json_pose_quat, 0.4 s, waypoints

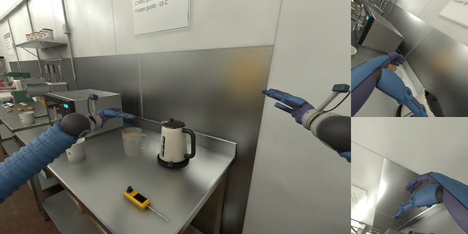R 656 -433 413, 76 57 31, 63 -77 -13, 63, tips 15 -1 143, 24 77 142, 6 78 142, -9 32 70. L 854 94 296, 45 -88 -11, -89 -46 6, 116, tips 15 49 122, 23 -135 125, 6 -135 125, -11 -135 120. Camera 124 -15 495, 95 -14 -29, -14 -99 1
{"right": {"position": [0.656, -0.433, 0.413], "rotation": [0.307, -0.568, -0.145, -0.750], "gripper": 0.063, "thumb": [0.015, -0.001, 0.143], "index": [0.024, 0.077, 0.142], "middle": [0.006, 0.078, 0.142], "ring": [-0.009, 0.032, 0.070]}, "left": {"position": [0.854, 0.094, 0.296], "rotation": [0.365, 0.646, -0.369, 0.559], "gripper": 0.116, "thumb": [0.015, 0.049, 0.122], "index": [0.023, -0.135, 0.125], "middle": [0.006, -0.135, 0.125], "ring": [-0.011, -0.135, 0.120]}}

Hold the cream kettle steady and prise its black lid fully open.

{"right": {"position": [0.763, -0.338, 0.363], "rotation": [0.368, -0.644, -0.184, -0.645], "gripper": 0.054, "thumb": [0.015, 0.006, 0.144], "index": [0.023, 0.073, 0.142], "middle": [0.006, 0.074, 0.142]}, "left": {"position": [0.897, -0.011, 0.198], "rotation": [0.438, 0.567, -0.481, 0.506], "index": [0.023, -0.134, 0.125], "ring": [-0.011, -0.135, 0.121]}}
